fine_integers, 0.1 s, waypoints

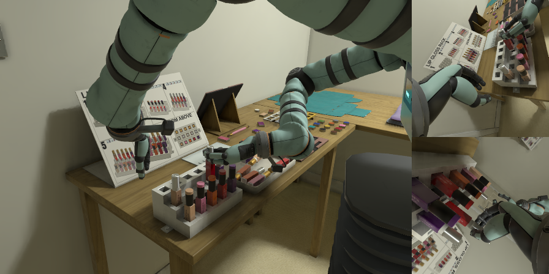R 490 9 147, 93 -30 -19, 31 95 -2, 12, tips 14 27 104, 18 52 105, 4 52 105. L 567 194 173, 0 0 -100, -46 89 0, 21, tips 13 -22 104, 18 -56 105, 4 -56 105. Base. Camera 224 652 466, 37 -85 -37, -92 -40 0
48987,886,14664,2557,17450,-2465,1227,1357,2711,10427,1825,5178,10488,410,5219,10523,56662,19422,17325,7365,-30515,-8,2130,1275,-2232,10427,1815,-5637,10514,373,-5607,10542,0,0,0

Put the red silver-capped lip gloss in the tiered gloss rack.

49046,832,14510,2559,17451,-2465,0,1430,4330,9888,1709,4127,10107,414,4640,10303,56674,19434,17316,7356,-30568,1,2078,1295,-2272,10454,1814,-5655,10518,376,-5645,10559,1,104,-2
